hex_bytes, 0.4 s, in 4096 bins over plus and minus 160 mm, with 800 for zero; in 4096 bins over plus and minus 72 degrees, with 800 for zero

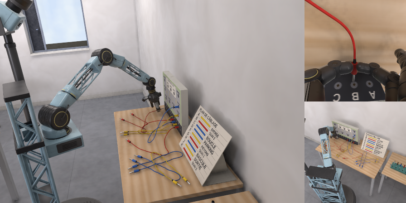R -10 847 1937, 20 97 14, -20 -10 97, 6, tips 0 -17 158, 30 96 176, 0 12 161, -30 96 176. Base. Camera 888, -3 37 93, 100 7 0

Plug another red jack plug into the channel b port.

74481387980C80180AFFF8008008008008008008008008008008008007FC800801
